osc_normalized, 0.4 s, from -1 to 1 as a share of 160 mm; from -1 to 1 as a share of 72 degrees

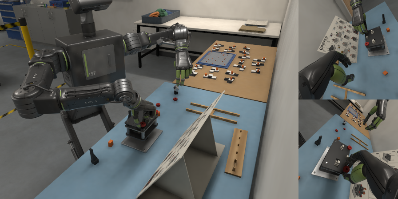R 436 -1 135, 0 0 -100, -22 98 0, 22, tips 15 29 125, 24 66 125, 7 66 125, -10 40 66, -22 39 59. L 366 271 214, 1 0 -100, -80 60 -1, 30, tips 16 -24 124, 23 -69 126, 6 -69 126, -9 -40 66, -21 -39 60. Base. Camera 1053 -429 673, -69 52 -50, 61 79 -2

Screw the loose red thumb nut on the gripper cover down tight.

[0.000, 0.005, -0.013, 0.003, -0.003, 0.082, 0.91, 0.001, 0.002, 0.002, 0.001, -0.007, 0.001, -0.003, -0.010, 0.002, 0.000, 0.000, 0.000, 0.000, 0.000, 0.000, 0.000, 0.002, -0.001, 0.000, 0.000, 0.000, 0.39, 0.000, 0.000, 0.000, 0.000, 0.000, 0.000, 0.000, 0.000, 0.000, 0.000, 0.000, 0.000, 0.000, 0.000, 0.000, 0.000, 0.000, 0.000]
